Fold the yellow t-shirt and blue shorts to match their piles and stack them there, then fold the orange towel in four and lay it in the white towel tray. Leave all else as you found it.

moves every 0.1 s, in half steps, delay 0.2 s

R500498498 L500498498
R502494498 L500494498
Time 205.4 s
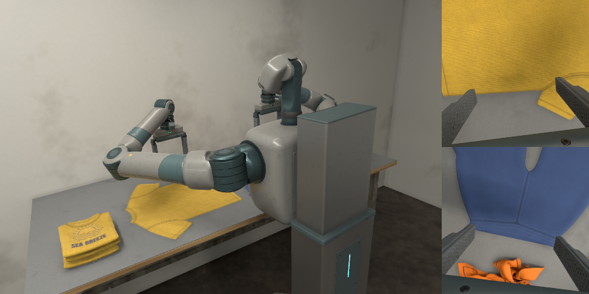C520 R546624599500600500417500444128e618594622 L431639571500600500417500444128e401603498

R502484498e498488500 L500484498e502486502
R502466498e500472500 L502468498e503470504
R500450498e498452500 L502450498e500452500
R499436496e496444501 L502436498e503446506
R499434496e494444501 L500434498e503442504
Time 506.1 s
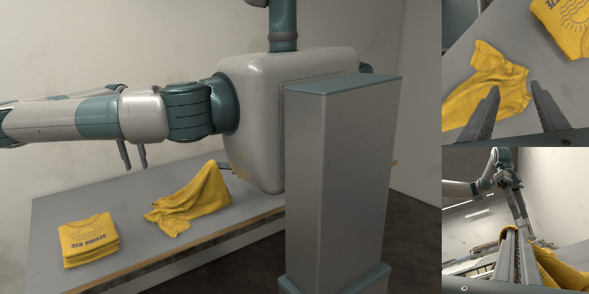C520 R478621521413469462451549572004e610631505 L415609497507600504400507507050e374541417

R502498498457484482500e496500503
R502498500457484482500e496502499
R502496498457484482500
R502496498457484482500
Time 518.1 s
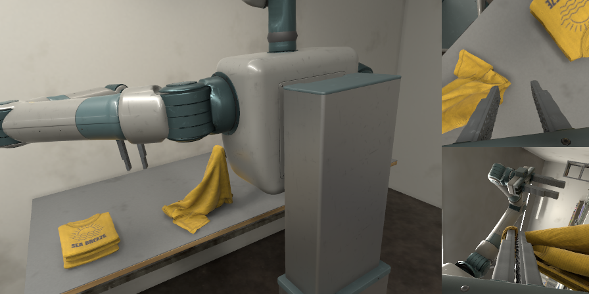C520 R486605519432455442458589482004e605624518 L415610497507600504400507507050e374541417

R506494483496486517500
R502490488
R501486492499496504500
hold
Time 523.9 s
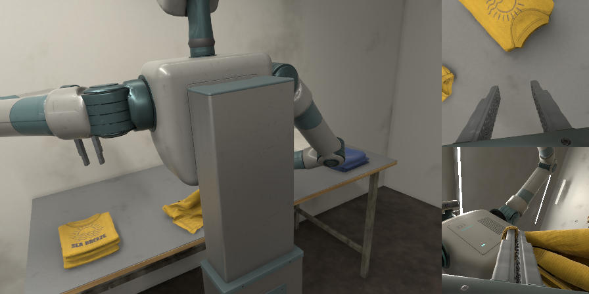C520 R487608517445449434450584477004e595615521 L369609514507600504400506507050e327541434

Re485478494 L499464496e501466504
Re483474492 L499456496e501460504
Re479472493 L502452498e501454504
Re477470491 L502448498e501450504
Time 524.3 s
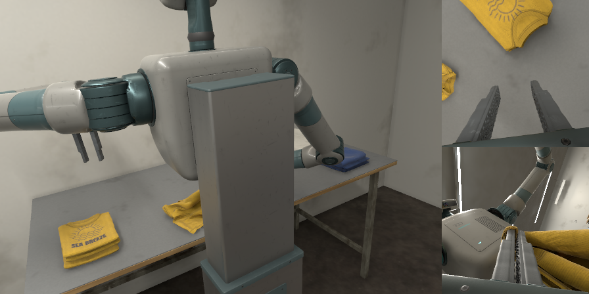C520 R487608517444449435450584477004e593611521 L369604514507600504400506507050e327535434

Re477468491 L502446498e501448504
Re475466493 L499444496e501448504
Re475466493 L499446496e501448504
Re475466493 L499448496e501450504
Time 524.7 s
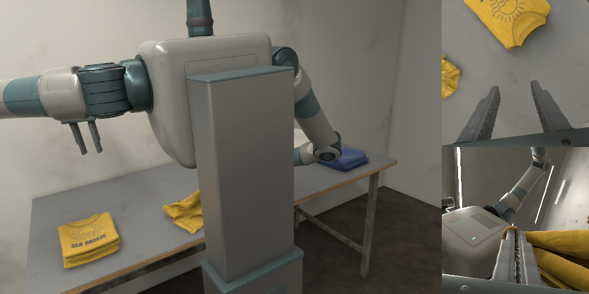C520 R487608517444449435450584477004e589606519 L369596514507600504400506507050e327527434

Re475470493 L501452496e501454504
Re477472495 L501456496e501458504
R499490492e479476497 L501462496e501464504
Re484480498 L499468496e501472504
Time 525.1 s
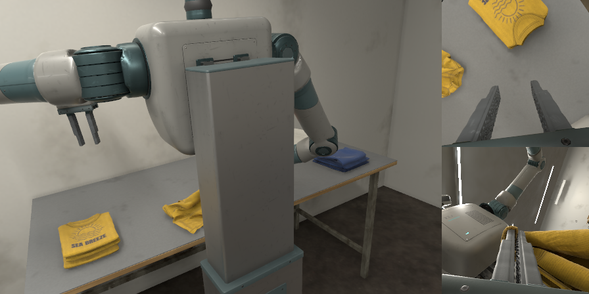C520 R487608517444449435450584477004e586601518 L369587514507600504400506507050e327518434

R499490494 L499476496e500480502
R499490494 L500484498
hold
hold
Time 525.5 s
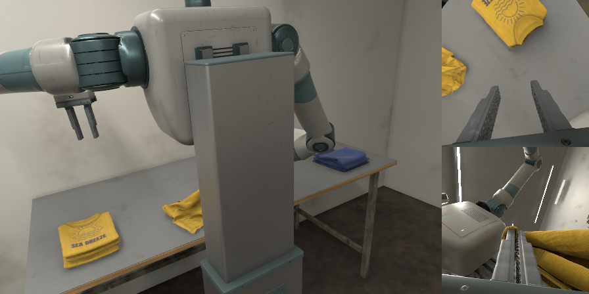C520 R487608517444449434450584477004e583598518 L369582514507600504400506507050e327514434

L501496496
hold
hold
hold
R501486490494492503500
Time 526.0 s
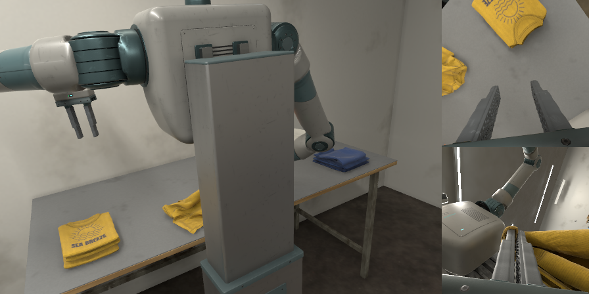C520 R487608517444449434450584477004e583597518 L369582514507600504400506507050e327514434

R504480487489486506500
R506476487487480506500
R508472487485480506500
R508470487485478508500
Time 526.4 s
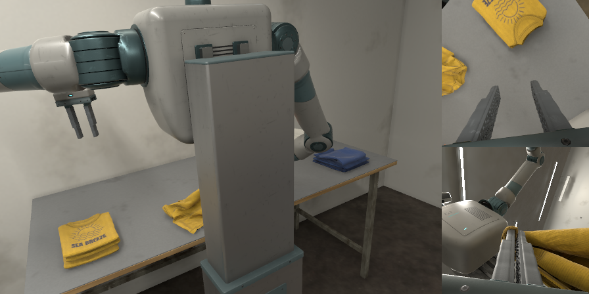C520 R488607516449446433450582471004e581598519 L369582514507600504400506507050e327514434

R508472487485478508500
R505476489489484506500
R503480490
hold
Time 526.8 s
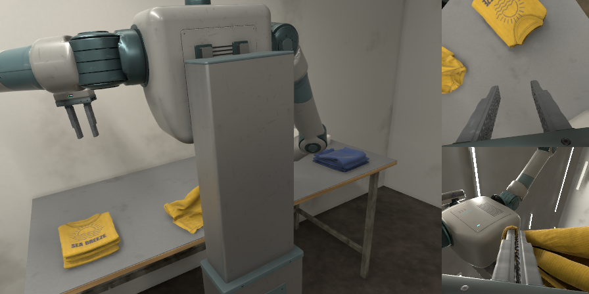C520 R490604516460439431451578460004e576600521 L369582514507600504400506507050e327514434

hold
hold
hold
hold
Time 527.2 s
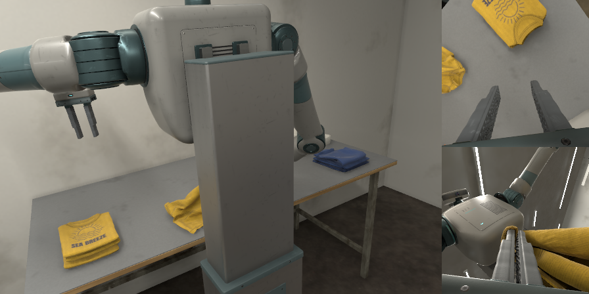C520 R490604515461439431452577459004e576600521 L369582514507600504400506507050e327514434

R497472490492500501500
R496462488490500503500
R496464486490500503500
R496470488
hold
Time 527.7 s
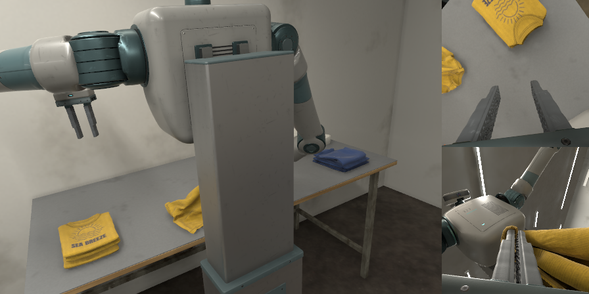C520 R490602515461437432451576458004e576600520 L369582515507600504400506507050e327514434

hold
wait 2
R494468487492500501500
R494460485490500503500
R494460485490500503500
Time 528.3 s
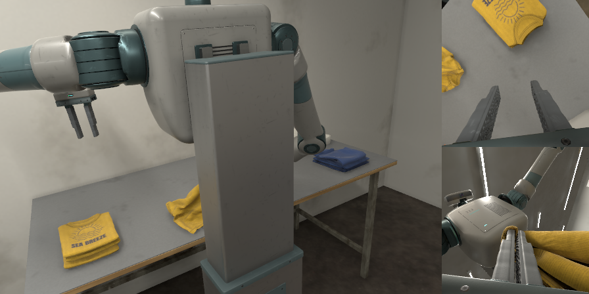C520 R490602515462436433450575457004e576600520 L369582515507600504400506507050e327514434

hold
hold
hold
hold
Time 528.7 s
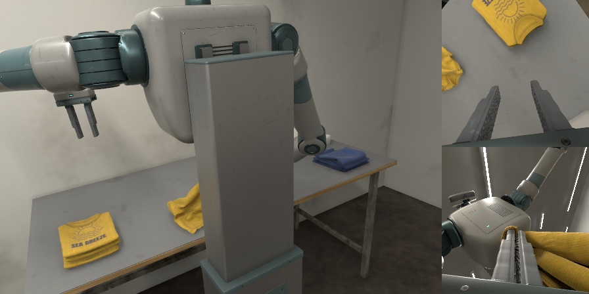C520 R490600515463434434449574455004e576600519 L369582515507600504400506507050e327514434

hold
R494460485490500501500
R494450483488500504500
R494452483
hold
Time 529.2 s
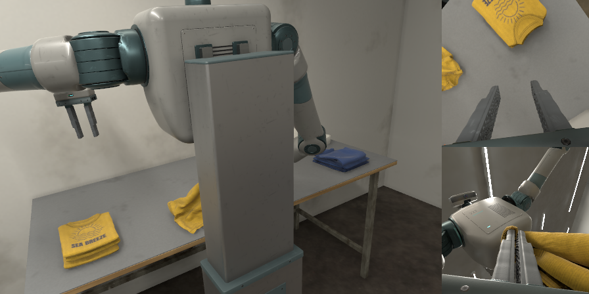C520 R490599514463433435449572454004e577601519 L369582515507600504400506507050e327514434

hold
hold
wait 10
R490454483490500501500e505506477
R489446481488500504500e504512467
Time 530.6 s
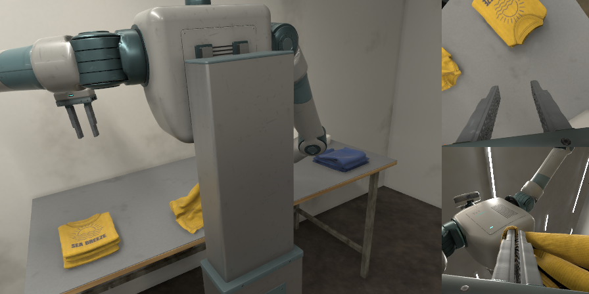C520 R490598514464432436448571453004e577601518 L369582515507600504400506507050e327514434

Re504510469
R492452483
hold
R492458483
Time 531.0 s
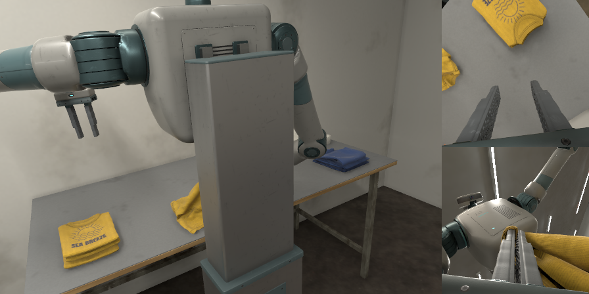C520 R490596514465430438447569451004e576603515 L369582515507600504400506507050e327514434

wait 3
R489448481492502499500
R489442479e516500482
R489442481
R491446481492500501500
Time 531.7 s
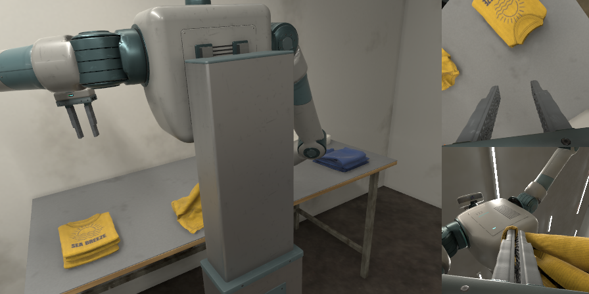C520 R489596514465430438447569451004e576603514 L369582515507600504400506507050e327514434

R499496492500500500500
hold
hold
R494474485498500498500
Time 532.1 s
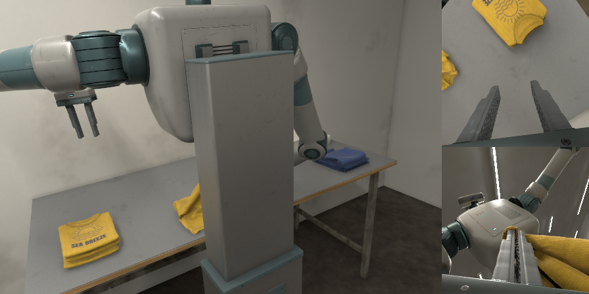C520 R490597515466430437446569452004e574603514 L369582515507600504400506507050e327514434

hold
hold
hold
hold
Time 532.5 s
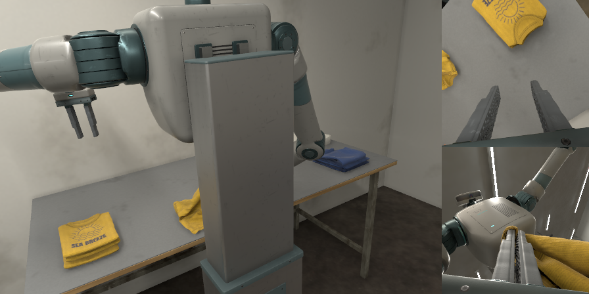C520 R490598514466431436447570453004e574603514 L369582515507600504400506507050e327514434

R494468487
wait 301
R493490491501512496500
R493508495507522491500
R495520497507520491500
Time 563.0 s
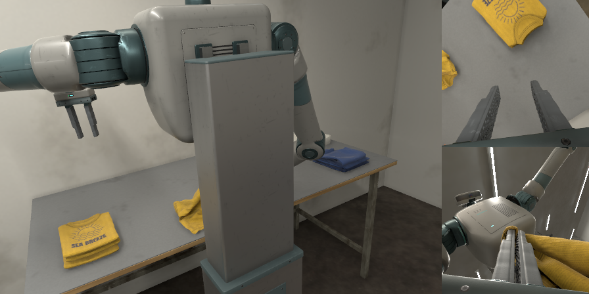C520 R490598514466431436447570453004e574603514 L369582515507600504400506507050e327514434

R497514494
R492474487
R487426480
R486386474
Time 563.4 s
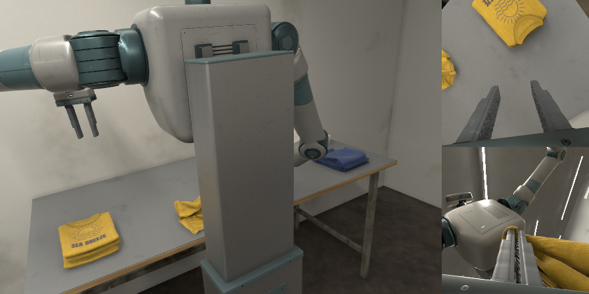C520 R490604515457436437445574461004e577603513 L369582514507600504400506507050e327514434

R486362472
R485346466
R483336462
R498506488500500500500 L498496486
